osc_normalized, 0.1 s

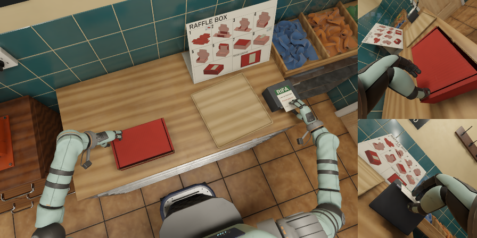R 413 -576 78, 72 4 -69, 69 3 72, 15, tips 12 25 104, 18 53 105, 3 51 105. L 504 218 132, 0 0 -100, -25 97 0, 38, tips 13 -14 104, 17 -65 105, 4 -65 105. Base. Camera 251 31 1010, 28 -10 -95, -33 -94 1

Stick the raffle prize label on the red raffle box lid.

[0.000, 0.000, 0.000, 0.000, 0.000, 0.000, 0.80, 0.000, 0.010, 0.000, 0.000, -0.007, 0.000, 0.000, -0.009, 0.000, 0.000, 0.000, 0.000, 0.000, 0.000, 0.000, 0.04, 0.000, 0.000, 0.000, 0.000, 0.000, 0.000, 0.000, 0.000, 0.000, 0.000, 0.000, 0.000]
